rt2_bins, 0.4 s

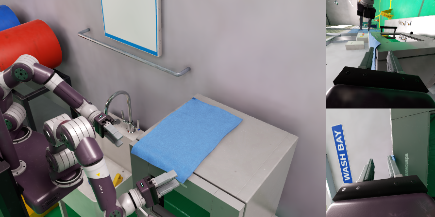R 211 -612 1451, 91 -38 16, 15 -8 -99, 39. L 251 -298 1421, -3 -96 -26, 14 25 -96, 40. Camera -392 -1087 2308, 61 53 -59, 65 -76 -1

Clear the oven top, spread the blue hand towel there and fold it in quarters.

0 123 133 93 130 125 136 149 123 107 121 125 110 119 146
